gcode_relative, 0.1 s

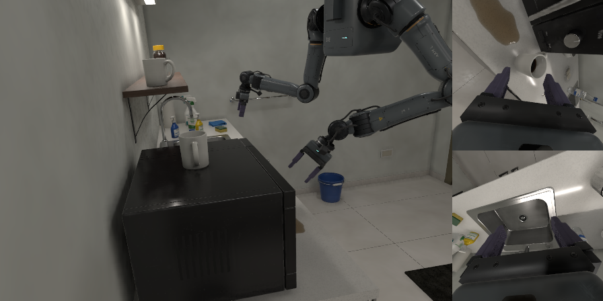R 379 -582 1163, 20 -21 -96, 14 97 -18, 94. L 328 193 1058, 62 -19 -76, 55 -58 60, 70. Base. Camera 751 1230 1509, -14 -94 -30, -98 17 -8

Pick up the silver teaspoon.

T2 G91 G1 X-3.9 Y-2.3 Z-1.7 A4.0 B-2.9 C-4.6 S70.0
